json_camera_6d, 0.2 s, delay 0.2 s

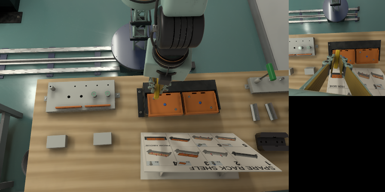R 49 -32 722, -6 33 94, 99 12 2, 17. Base. Camera 871, 6 -32 -94
{"arm": {"position": [0.049, -0.032, 0.722], "rotation": [0.108, -0.937, 0.332, 0.992, 0.122, 0.022], "gripper": 0.017}, "base": [0.000, 0.000, 0.000]}

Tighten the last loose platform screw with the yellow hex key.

{"arm": {"position": [0.048, -0.032, 0.721], "rotation": [-0.540, -0.805, 0.245, 0.840, -0.496, 0.221], "gripper": 0.000}, "base": [0.000, 0.000, 0.000]}
